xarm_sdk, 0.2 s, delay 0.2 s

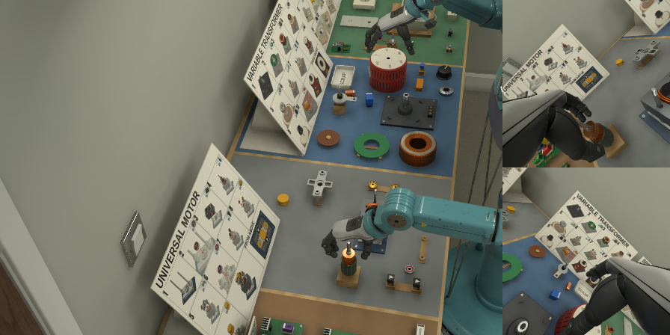R 419 -209 1048, 0 0 -100, 100 0 0, 96, tips 15 -12 123, 21 106 124, 4 106 125. L 423 439 957, 0 0 -100, -100 -1 0, 52, tips 15 -12 125, 24 -80 126, 6 -79 126. Base. Camera 262 1402 2280, 25 -65 -72, -96 -26 -10
right.set_servo_cartesian([419.0, -209.4, 1048.4, 180.0, 0.0, 90.0])
right.set_gripper_position(850)
right.move_thumb(15.1, -11.9, 123.1)
right.move_index(21.2, 105.6, 124.3)
right.move_middle(4.1, 106.2, 125.3)
left.set_servo_cartesian([423.5, 438.7, 957.0, -179.7, 0.1, -89.6])
left.set_gripper_position(462)
left.move_thumb(15.1, -12.2, 124.7)
left.move_index(24.2, -79.6, 125.7)
left.move_middle(6.3, -79.3, 125.9)
base.move(0.0, 0.0, 0.0)

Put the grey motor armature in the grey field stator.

right.set_servo_cartesian([418.8, -209.4, 1048.4, 180.0, 0.0, 90.0])
left.set_servo_cartesian([423.1, 438.7, 953.8, -179.7, 0.1, -89.6])
left.set_gripper_position(420)
left.move_thumb(15.1, -16.6, 124.2)
left.move_index(23.5, -78.0, 125.2)
left.move_middle(6.4, -78.2, 124.9)
